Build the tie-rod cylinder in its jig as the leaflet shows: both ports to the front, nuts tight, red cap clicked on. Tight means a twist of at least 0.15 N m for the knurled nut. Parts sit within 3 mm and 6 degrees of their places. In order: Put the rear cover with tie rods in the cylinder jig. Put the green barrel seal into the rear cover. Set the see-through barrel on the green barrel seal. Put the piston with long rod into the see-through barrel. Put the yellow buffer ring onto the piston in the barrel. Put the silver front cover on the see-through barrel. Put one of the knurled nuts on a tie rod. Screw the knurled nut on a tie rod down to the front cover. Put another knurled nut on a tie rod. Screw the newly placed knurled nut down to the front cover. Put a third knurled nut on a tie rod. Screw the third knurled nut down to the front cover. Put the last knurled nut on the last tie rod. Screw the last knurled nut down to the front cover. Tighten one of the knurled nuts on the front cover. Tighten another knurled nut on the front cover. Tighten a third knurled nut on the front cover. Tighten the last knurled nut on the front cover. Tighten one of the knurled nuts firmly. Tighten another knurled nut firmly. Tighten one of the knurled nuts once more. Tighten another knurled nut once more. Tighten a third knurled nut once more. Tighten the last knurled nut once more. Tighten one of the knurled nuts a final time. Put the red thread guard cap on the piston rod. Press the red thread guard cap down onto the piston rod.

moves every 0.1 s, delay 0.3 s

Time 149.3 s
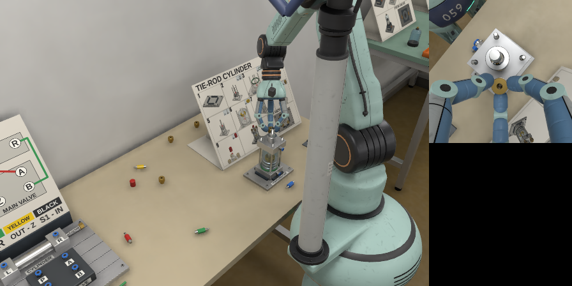C537 R541693515500588452433536565016t500482646i511510645m487508646e562575488

R500501499500548474500
R499501499501548474500
R499501499501549473500
R500502499500549474500
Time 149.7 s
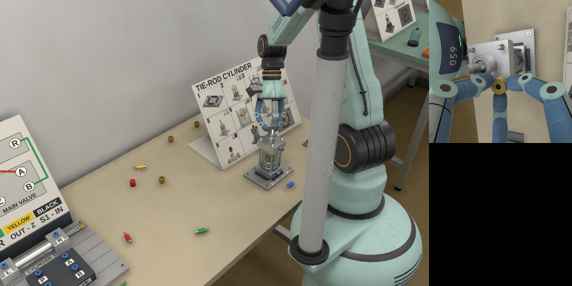C537 R541693514500588452519547586016t500482647i513508645m486507646e563575488

R500502499500549474500
R500502499500549473500
R500501499500548473500
R500501499500549473500t500505497m505495497
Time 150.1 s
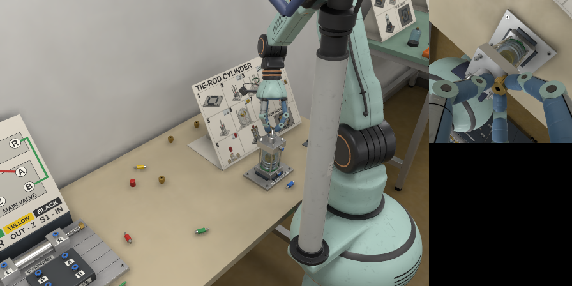C537 R541693514500588452580529553016t500483646i513507645m486507647e563575488

R500501499500548474500
R500500500500549474500
R500500500500549473500
R500501500500548473500
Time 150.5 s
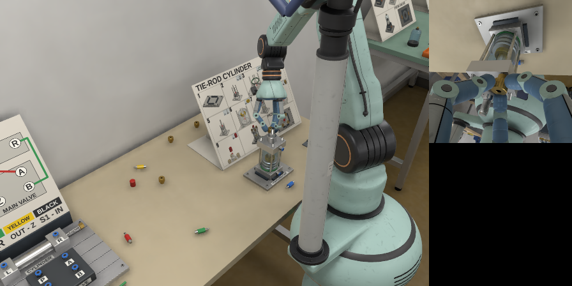C537 R541693514500588452598492485016t500484645i514507645m486509647e563575488

R500501500500545475500t500502499m503495497
R500500501501528484500t500501500i499500499m501498499
R500498501501507496500t500498501i501500500m499501500
R499498501500481510500t500496501i503501500m498502500
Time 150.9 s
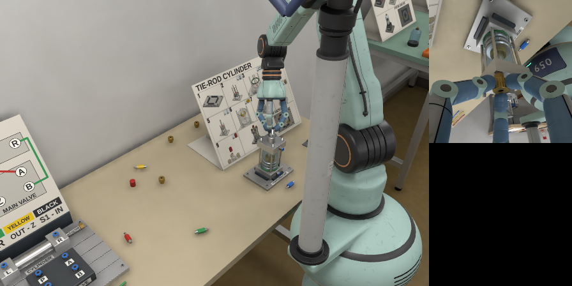C537 R541693514500588452555460427016t500485644i514507646m486509647e563575488

R499500501499461521500
R500501500499453526500t500499500
R500500500500452526500t500499500i501501500m497501500
R500500500500451526500i501501500
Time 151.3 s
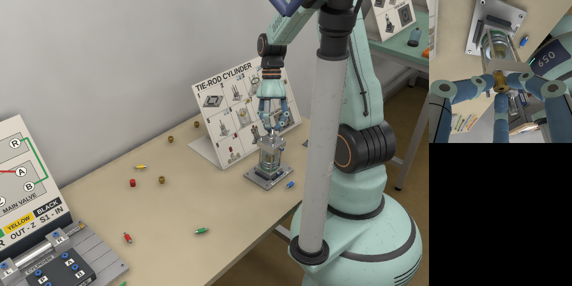C537 R541693515501588452580470447021t500482645i516508646m484511647e562575488

R500500499500451527500m497501500
R500500500500452527500t500499501i501501501m499500500
R501500500500452526500t500498501
R500500500499452526500
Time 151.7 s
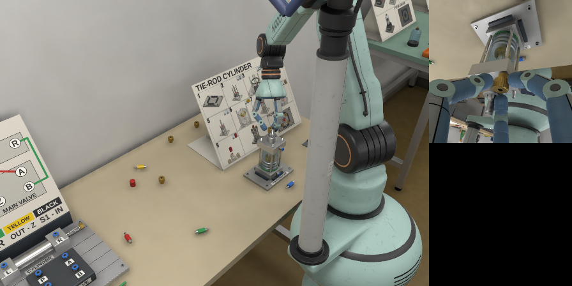C537 R541693515501588452600503507024t500481645i517509646m481512647e562575488

R500500500499452526500i500501500
R500500500500451527500
R500500500500452526500m501499500
R500500500500452526500
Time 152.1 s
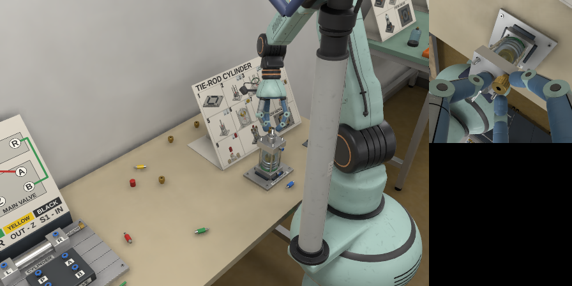C537 R541692515501588452562537569026t500479646i518510647m481512647e563575488

R500500500499452526500t500499500
R500500500499452526500
R500500500500451526500
R500500500500452526500
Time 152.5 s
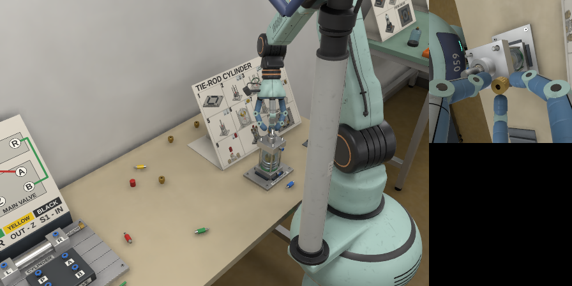C537 R541692515500588452485547587026t500479646i518511647m482511647e563575488

R500500500499452526500
R500500500499452526500
R500500500500452526500
R500500500500452526500
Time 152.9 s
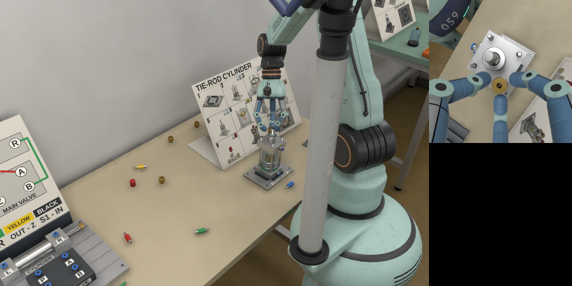C537 R541692515500588452411523540026t500478646i518511647m482511647e563575488

R500500500500451526500
R500500500500451527500
R500500500500452526500
R501500500500452526500i501500500
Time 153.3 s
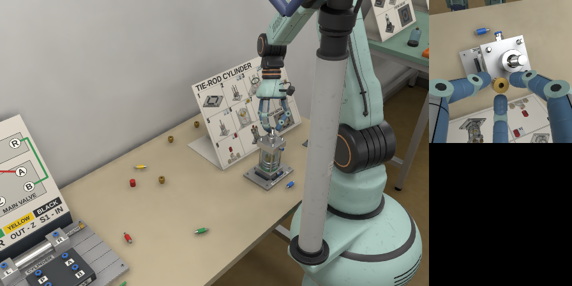C537 R541692515501588452403489478026t500478646i518511647m482511647e563575488

R501501500500452526500
R500500500500452526500
R500500500500455524500t500504500i496497500m505497500
R500502499500471515500
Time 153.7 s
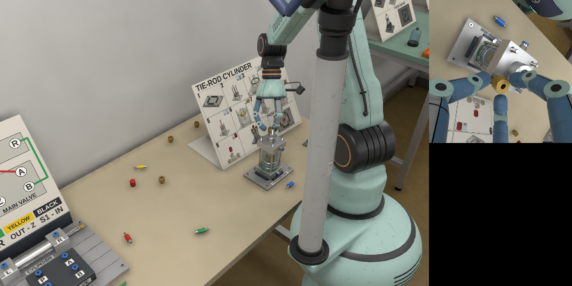C537 R541692515500588452452458423026t500478646i518511647m482511647e563575488

R500503498t500504500i496497500m505497500
R500502498500499501500t500504501i499499500m501500500
R500501500t500502499i496498498m505497497
Rt500503498i493497496m507496496
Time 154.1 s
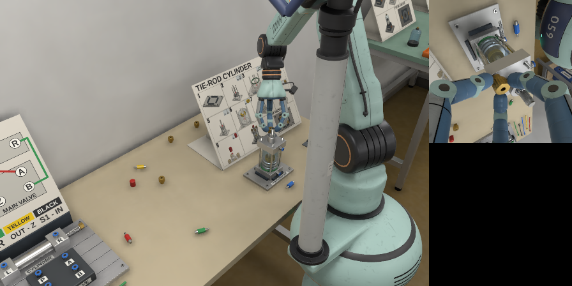C537 R541693514501588452499453412019t500482646i515509647m485509647e562575488

hold
R500500500500503498500t500503498i494496497
R500500500500520489500i493496497m507496496
R500500500500538479500
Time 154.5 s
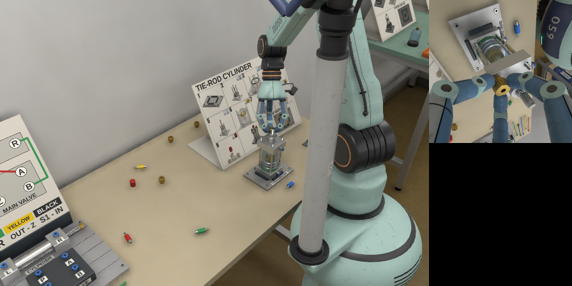C537 R541693514500588453499453412017t500483646i514508646m486508647e563575488

R500500500500547474500
R500500500500549474500i492498496m505496497
R500500500500548474500
R500500500500548474500
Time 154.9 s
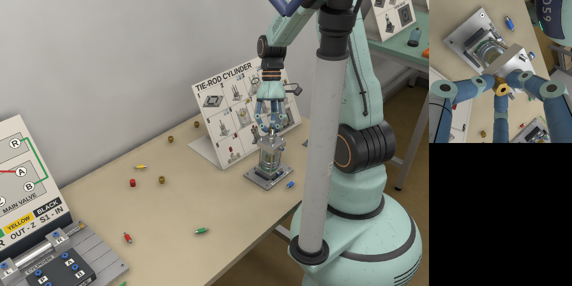C537 R541693514501588452440462430016t500483645i516507647m488508645e562575488

R500500500500548474500t500504499i490501497m503494499
R500501500500549473500i489504497
R500501500501549473500m502492499
R500502500501548473500m503494498
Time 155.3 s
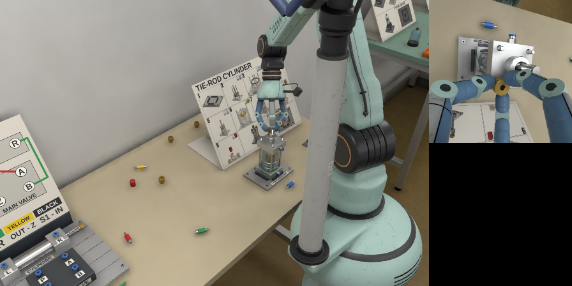C537 R541693514500588452402491482016t500484645i516505646m488509645e563575488

R500502499500549473500t500504498
R500502499500548474500i492499497m503496499
R500501499500549474500t500506497i496496498
R500501498500548474500i498495498m502497499
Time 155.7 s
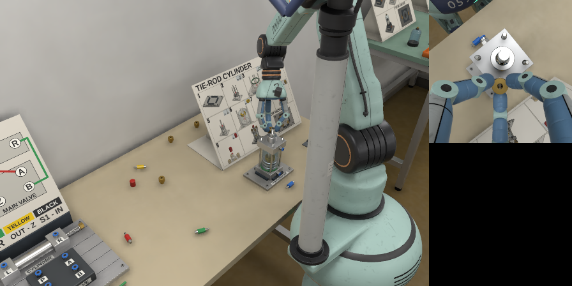C537 R541693515501588453419528551015t500482647i511510646m488507645e562575488

R500501498500549473500
R500501499500548474500
R500501499500548474500i499495499m503495498
R500501498500549474500
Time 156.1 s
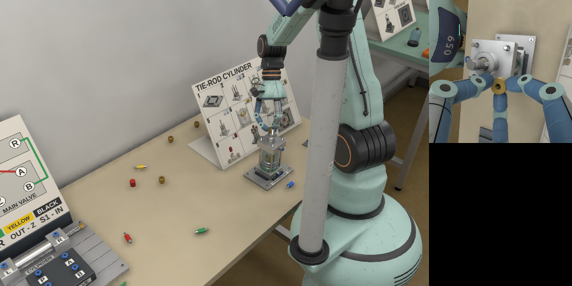C537 R541693515501588452489547587015t500482646i511509645m487507646e562575488

R500502498500549474500
R500502498500549473500
R499502499500549473500
R499502499501548474500i498498500m504493497
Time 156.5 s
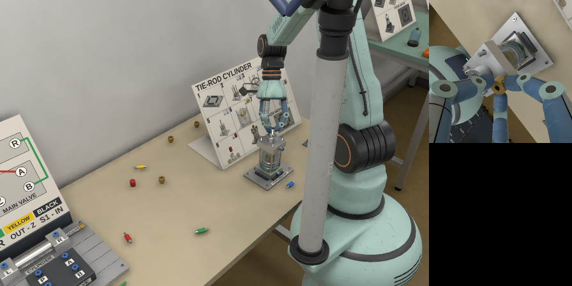C537 R541693515500588452565536567015t500483646i512507645m486508646e563575488

R499501499501548474500
R499501499500548473500t500506497i498499500m506492496
R499501499500548474500t500505498m507493496
R499502499500548474500i496498498m508495496
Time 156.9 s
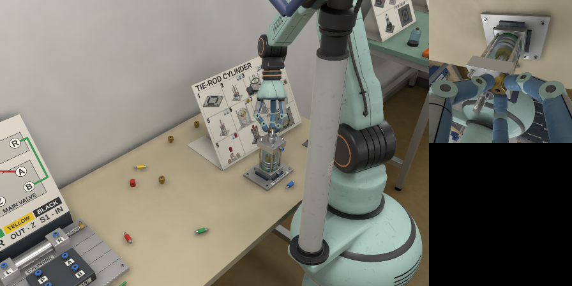C537 R541693514500588453600501503016t500484645i513506645m485508647e563575488

R499502499500548474500t500503499m507495497
R499502499500545476500i495498498
R500501500500529484500
R500502500500510494500
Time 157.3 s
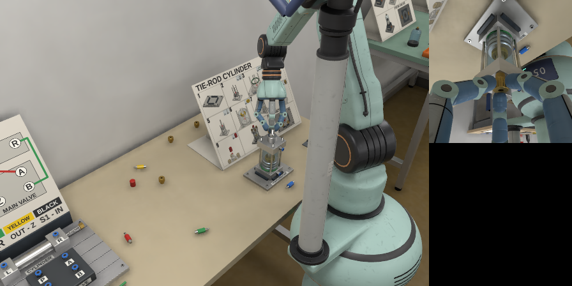C537 R541693514500588452570466438015t500486644i514507646m486508647e562575488

R500502499t500502500i493499497
hold
Rt500501500i494499498m504495498
R500501500i498500499m501498499
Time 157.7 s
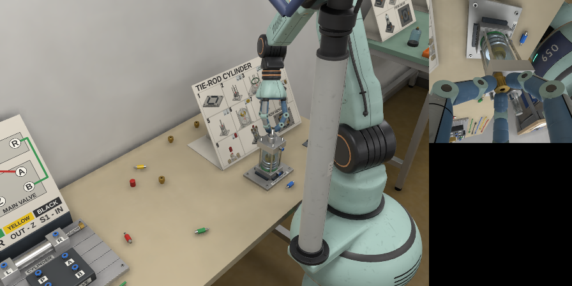C537 R541693514500588452546458422015t500486644i515507646m486509647e563575488

R500499501t500499500i501500500m499501500
R500496502t500497500i503501500m497502500
R500493504i503501500
R500491505
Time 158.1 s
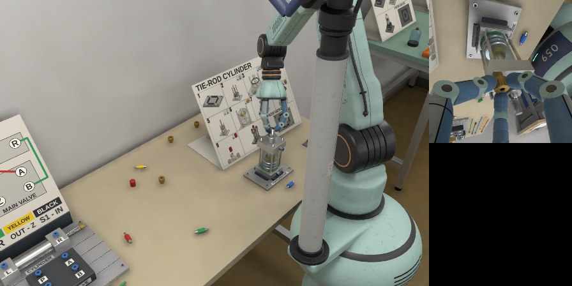C537 R541693515500588452546457422016t500486645i515508647m485509647e563575488

R499489505t500494501i505504500m494503500
R495488505501499500500t500492502i506505500m493503500
R489486505502498501500t500492502i505504500
R482480507502496502500t500495501
